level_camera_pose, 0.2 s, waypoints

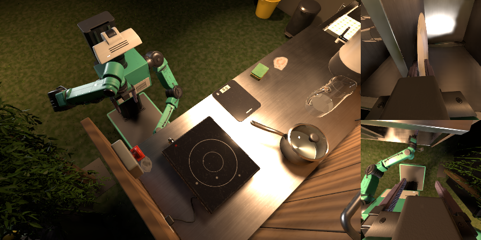R -236 823 492, 0 100 0, -78 0 -62, 80. L -36 1258 303, 40 18 -90, 7 -98 -16, 18. Camera 1282, 1 89 45, 100 -1 0
R441706373500600500422500438080 L491814326540518410507402484018

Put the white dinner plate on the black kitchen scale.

L491814326540518410507402484000
